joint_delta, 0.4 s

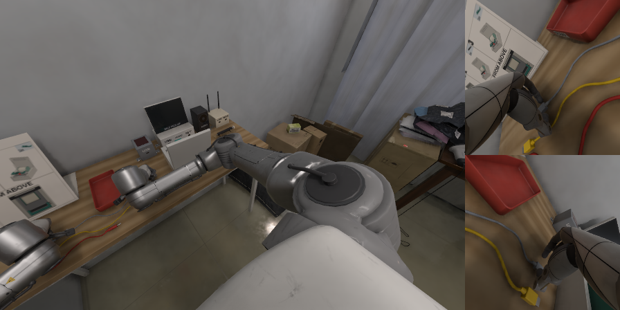R joints 59 27 -78 94 21 -94 76, 675 -84 862, 1 -38 -93, 100 -3 2, 14, tips 16 29 123, 18 72 124, 7 47 80, -11 43 71. L joints 44 51 -66 103 17 -76 60, 676 297 855, 4 37 -93, -100 5 -3, 14, tips 16 -29 122, 18 -72 124, 7 -47 80, -11 -44 71. Torso joints 760. Base. Head -42 44. Camera 117 -54 1462, 53 -48 -70, -67 -74 0

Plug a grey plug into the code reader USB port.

R500496499483498514496499t500500499i500500500m500500500r500500500 L499500500499499501500499t500499499i499500500m500500500r500500500 B500500500
